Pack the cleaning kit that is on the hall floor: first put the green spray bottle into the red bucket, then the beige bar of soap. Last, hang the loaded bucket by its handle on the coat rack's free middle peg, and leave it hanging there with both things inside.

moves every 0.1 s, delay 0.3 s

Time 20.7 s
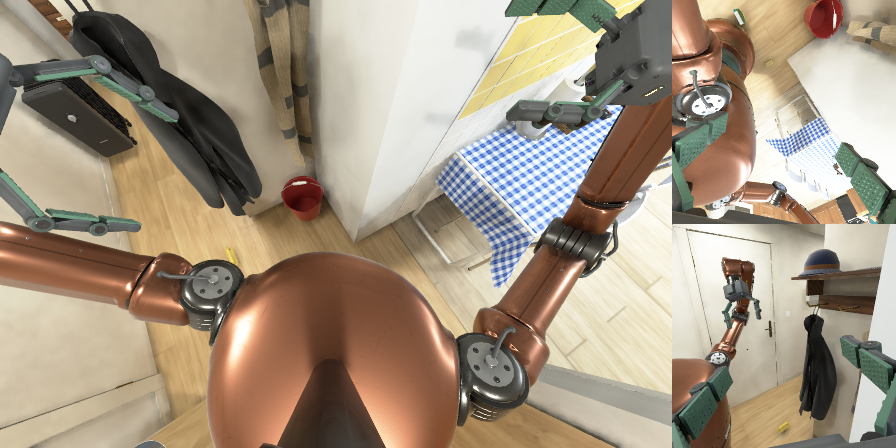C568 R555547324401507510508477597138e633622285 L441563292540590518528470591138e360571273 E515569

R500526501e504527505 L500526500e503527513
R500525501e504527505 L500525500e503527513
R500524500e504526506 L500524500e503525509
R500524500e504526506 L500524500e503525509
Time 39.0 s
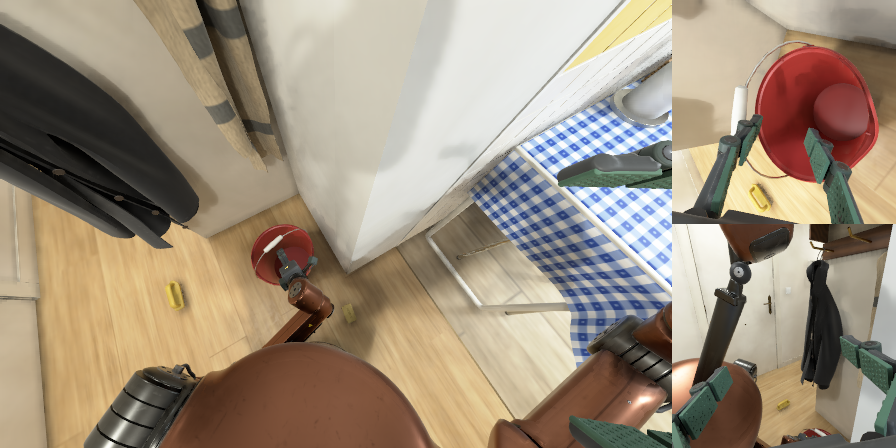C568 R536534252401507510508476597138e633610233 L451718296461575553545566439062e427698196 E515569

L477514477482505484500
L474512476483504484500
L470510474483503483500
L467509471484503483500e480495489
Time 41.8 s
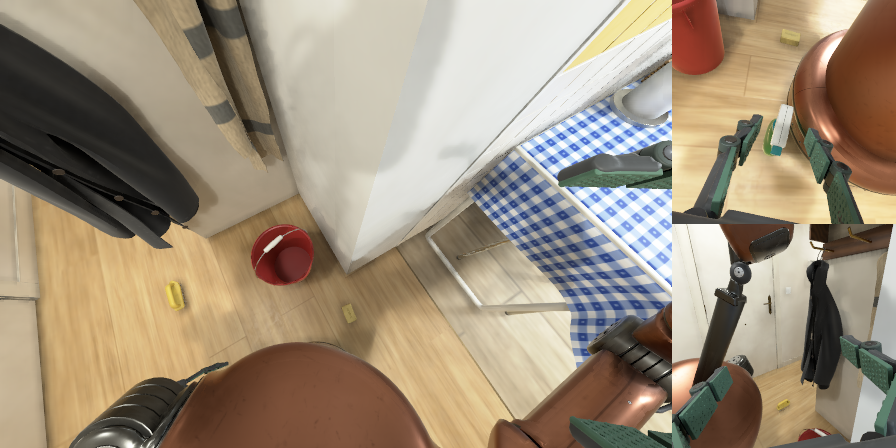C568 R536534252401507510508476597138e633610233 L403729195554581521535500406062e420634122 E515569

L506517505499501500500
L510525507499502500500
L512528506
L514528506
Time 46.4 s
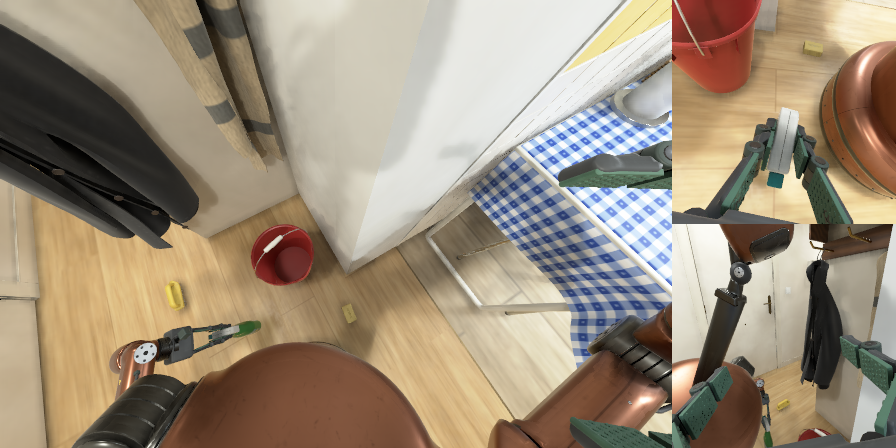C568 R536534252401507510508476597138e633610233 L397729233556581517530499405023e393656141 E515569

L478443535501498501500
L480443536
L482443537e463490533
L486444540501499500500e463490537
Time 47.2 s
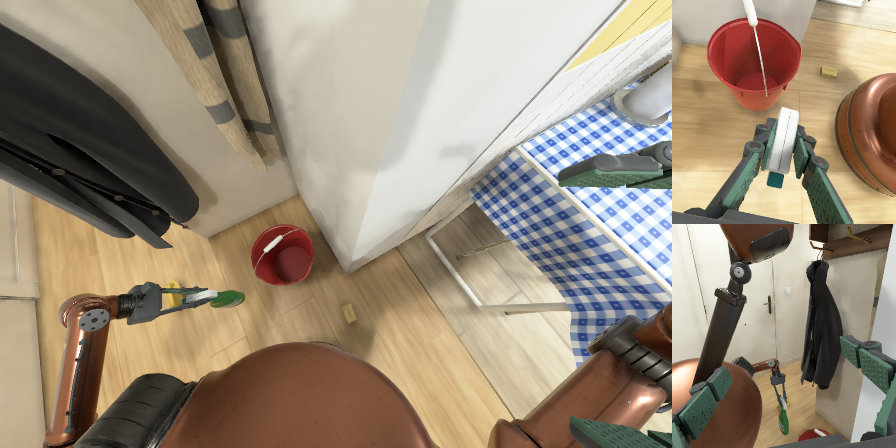C568 R536534252401507510508476597138e633610233 L386696262555582517532499405023e366653163 E515569

L527463552501496500500e478498556
L535470551501495500500e482499555
L541476550501495500500e486501556
L546482548501494499500
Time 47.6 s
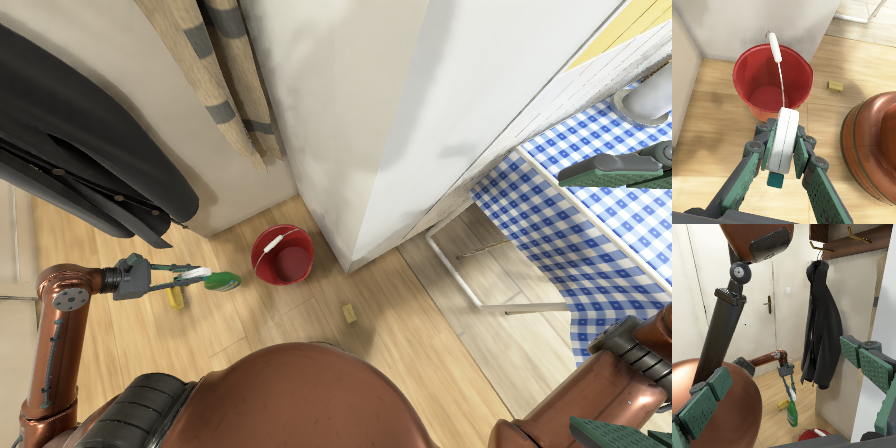C568 R536534252401507510508476597138e633610233 L388680279554582520535499406023e354650179 E515569

L549487547501494499500
L551490546501495499500
L551493545501496499500
L549495545501497499500
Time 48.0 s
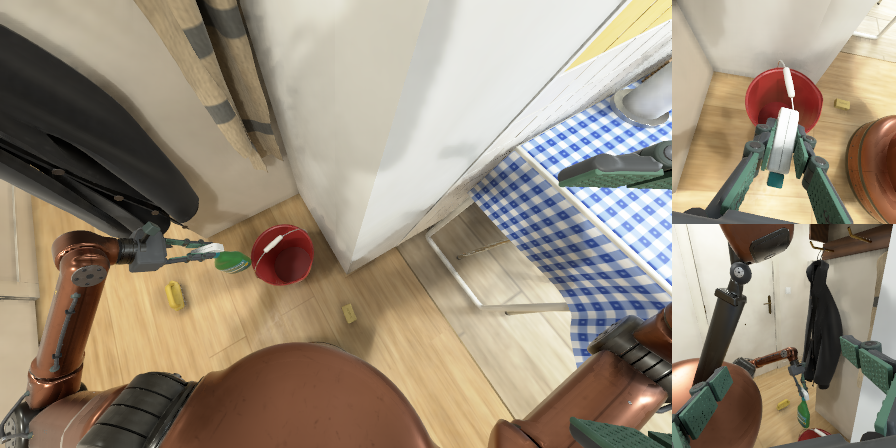C568 R536534252401507510508476597138e633610233 L400672296553582523540500408023e349649198 E515569

L545496542501497500500e505496559
L537497535e506497549
L527497526
L515498515500499499500
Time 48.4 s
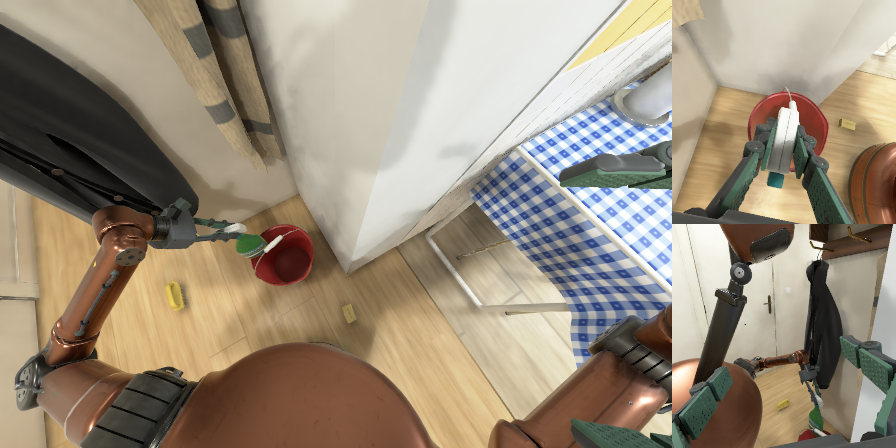C568 R536534252401507510508476597138e633610233 L418670311552582526544500410023e347647218 E515569

L506497507
hold
hold
hold
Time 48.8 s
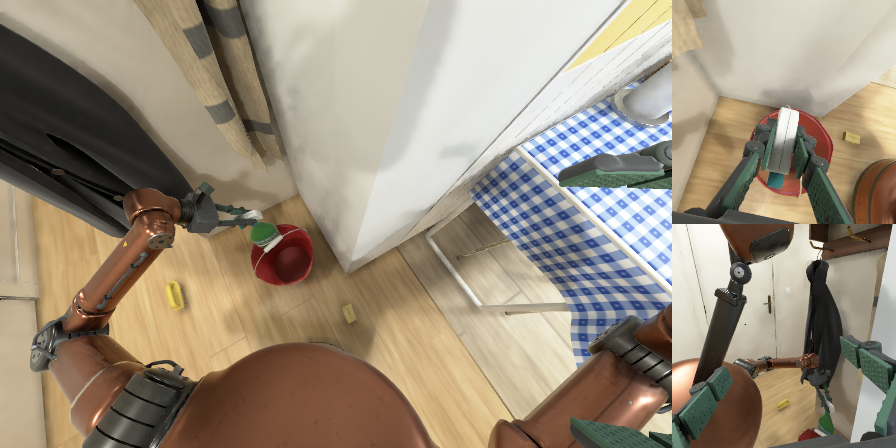C568 R536534252401507510508476597138e633610233 L428670322551582527546500411023e349646233 E515569

L500509499
L501521499501499499500
L502538498
L502547498
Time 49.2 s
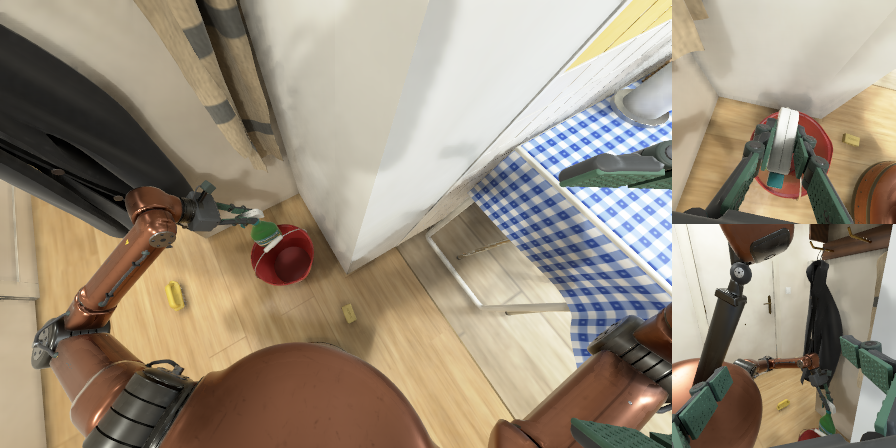C568 R536534252401507510508476597138e633610233 L429670322551582527547500411023e349646233 E515569

L501553498499500500500
L500555498499501500500
L501556499499502500500e512521490
L501556499
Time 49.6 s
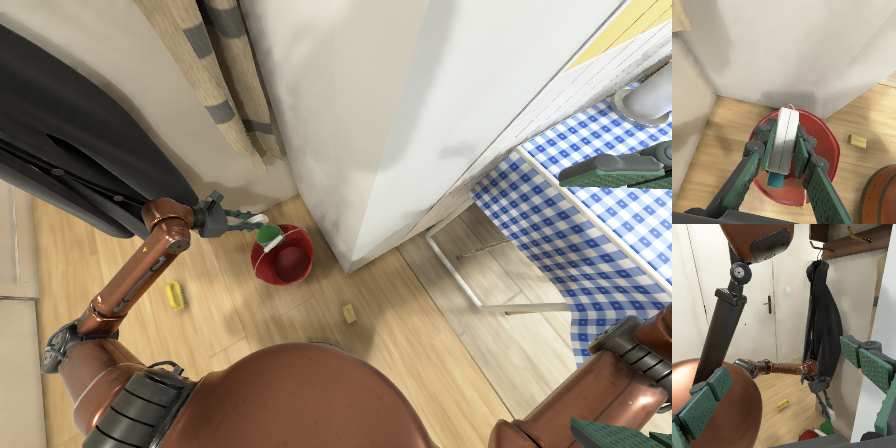C568 R536534252401507510508476597138e633610233 L429686322552581529547501412023e351653228 E515569

L501556499499502500500
L501555498
L501553498
L502549498499501500500
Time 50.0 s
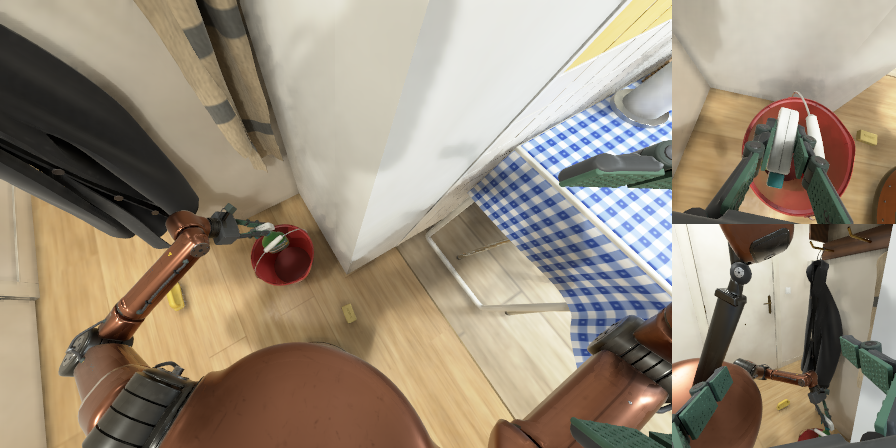C568 R536534252401507510508476597138e633610233 L430704322552581527546501411023e354659225 E515569

L502544497500502500500
L503540497e513515498
L502537496e514515498
L503536496499501500500
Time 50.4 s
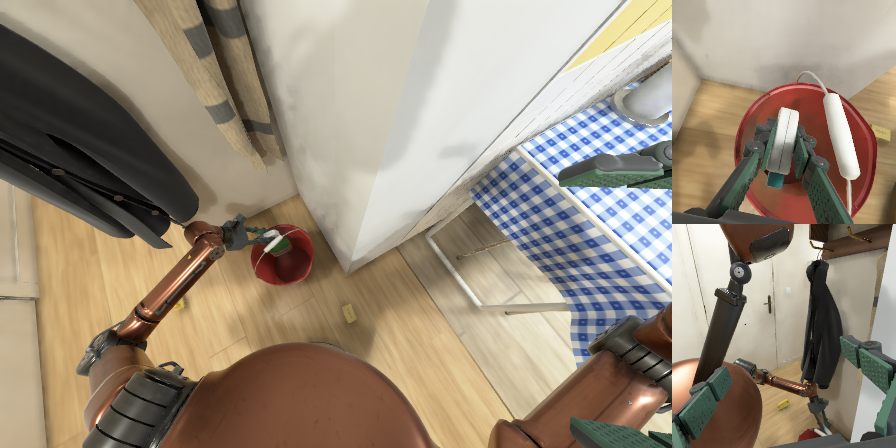C568 R536534252401507510508476597138e633610233 L430724322553581526544500410023e360666222 E515569

L503533496499501500500
L503528497
L502522497500501501500
L502516497500501500500
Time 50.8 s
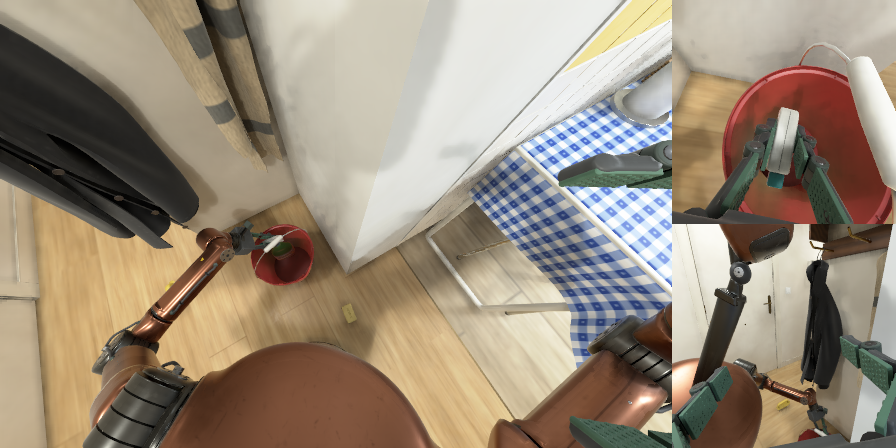C568 R536534252401507510508476597138e633610233 L431738321553581525543500410023e364672221 E515569

L501510498
L501505499500501500522
hold
L499501499500500500500
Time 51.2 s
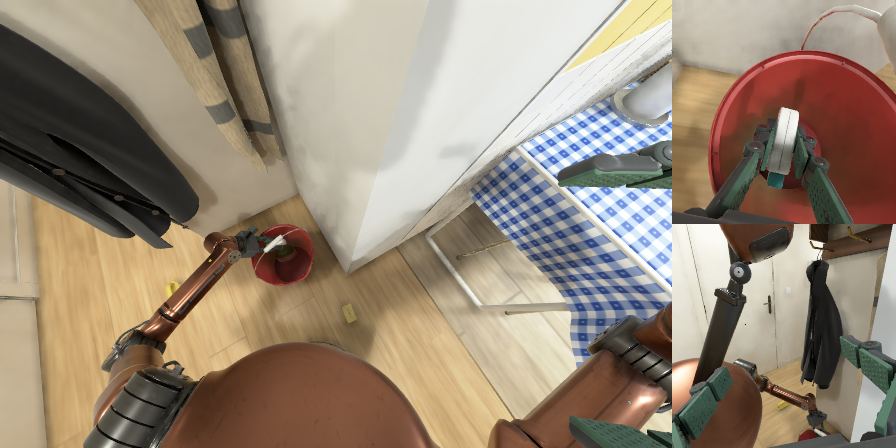C568 R536534252401507510508476597138e633610233 L432745320553581525542500409023e367674221 E515569

hold
hold
L500500500
hold
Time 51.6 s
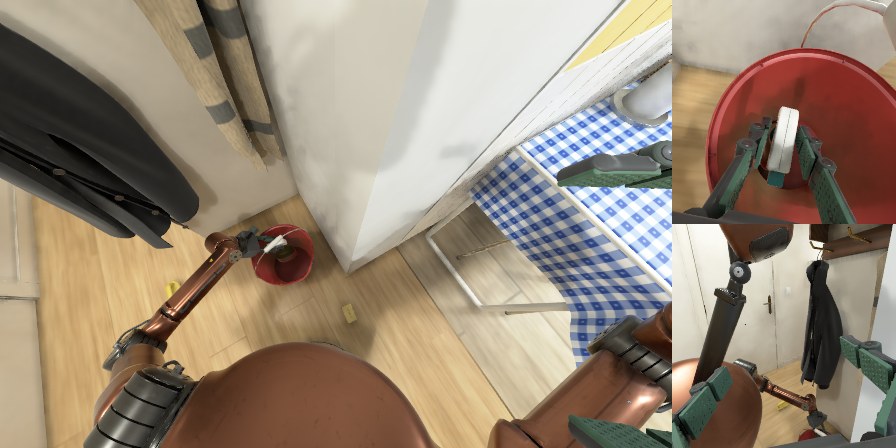C568 R536535253401507510508476597138e633611233 L432746320553581524541500409045e367674222 E515569

hold
hold
L495488498
L489475495
L481457492
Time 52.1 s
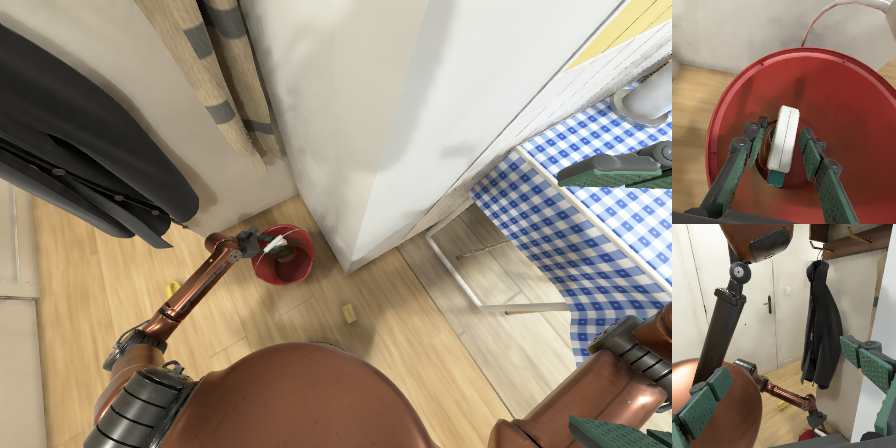C568 R536535252401507510508476597138e633611233 L432746320553581524542500409046e367674222 E515569

L476447488e473472487
L470441486e470466483
L465444481499500501500e471464478
L458458472499501501500
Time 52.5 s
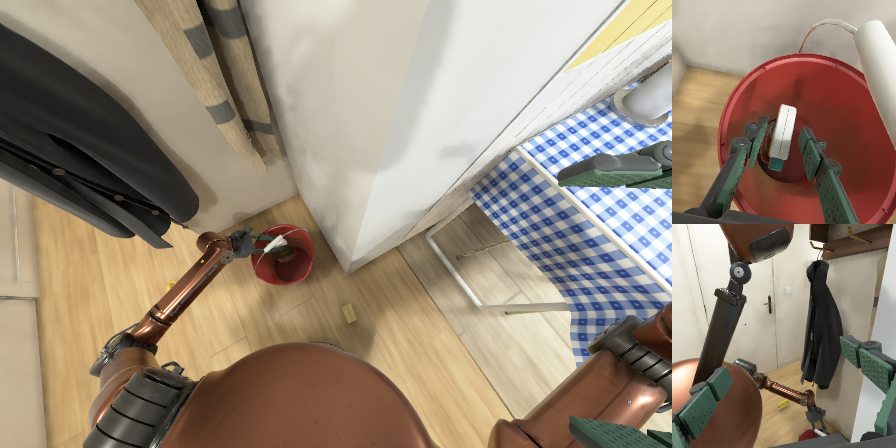C568 R536534252401507510508476597138e633610233 L428737318553581525542500409046e363670220 E515569

L452475463
L452493453
L457504446499501500500
L469514440e500482440
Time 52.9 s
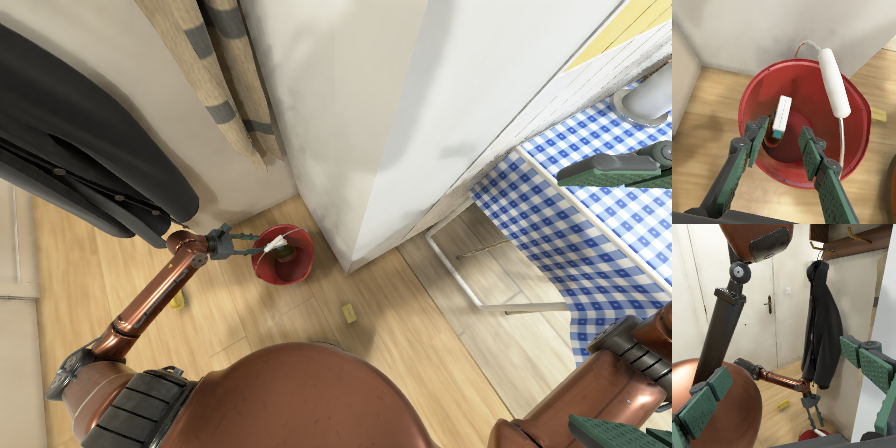C568 R536535253401507510508476597138e633611233 L414719310552582524542501409046e351656209 E515569

L479520440500501501500e505486444
L489517456e496476467
Le483462494
Le475454518
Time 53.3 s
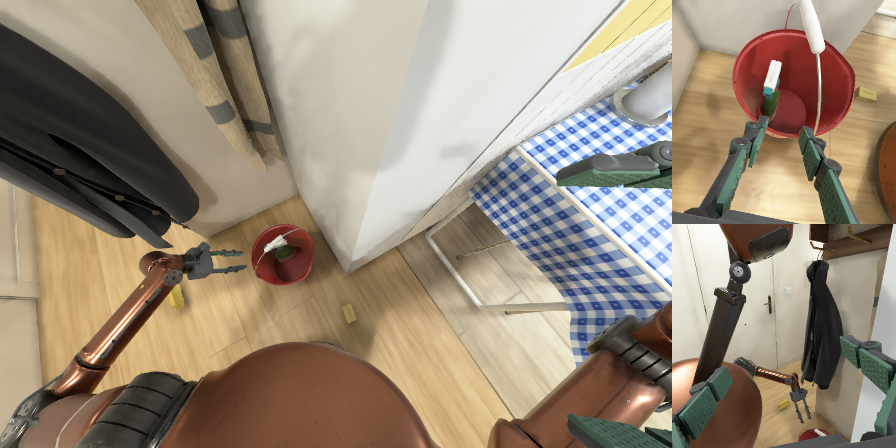C568 R536535253401507509508476597138e633611233 L403721293552582523541500409046e349649195 E515569

L500500498e474449530
Le477449534
Le480449536
Le484450538
